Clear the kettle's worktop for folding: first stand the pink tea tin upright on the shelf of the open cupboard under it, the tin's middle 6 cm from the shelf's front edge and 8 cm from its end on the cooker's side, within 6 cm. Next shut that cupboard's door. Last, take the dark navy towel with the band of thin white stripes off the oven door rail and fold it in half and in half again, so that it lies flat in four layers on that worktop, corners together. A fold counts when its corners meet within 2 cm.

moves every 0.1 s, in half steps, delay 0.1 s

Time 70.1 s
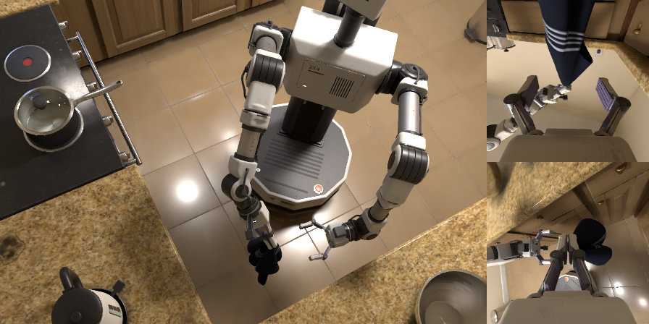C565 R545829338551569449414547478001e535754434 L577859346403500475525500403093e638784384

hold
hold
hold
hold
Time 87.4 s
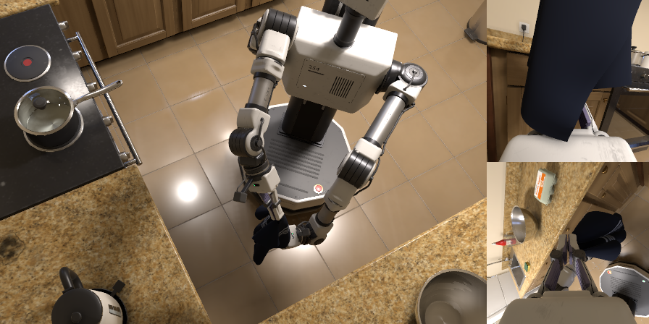C565 R544787346541569441429565527001e541734454 L542866348409466476479487597002e611814392

hold
hold
hold
hold
hold
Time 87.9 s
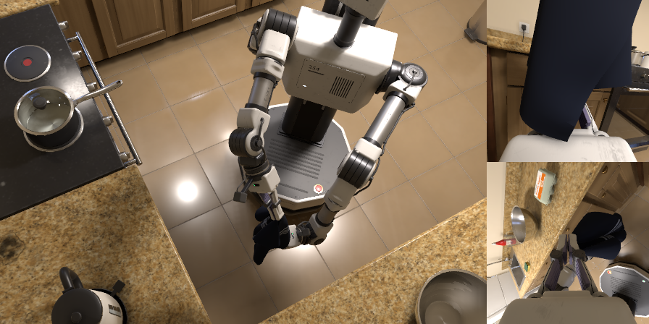C565 R544787346541569441429565527001e541734454 L542866348409466476479487597002e611814392

hold
R491510466 L522480530532516501500
R480522430 L544462559564530502500
R475542415 L552448571581538502500
R474554421 L548446570583538503500
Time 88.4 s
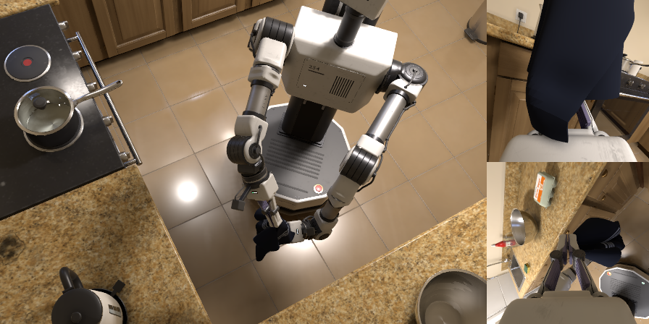C565 R542789340542569441429565527001e538739448 L547863354407471477487466593002e611805392

R476568434 L546440570585538501500
R476580444 L543434565583536499500
R478594456 L538430558583532497500
R481606465 L531426547584528495500
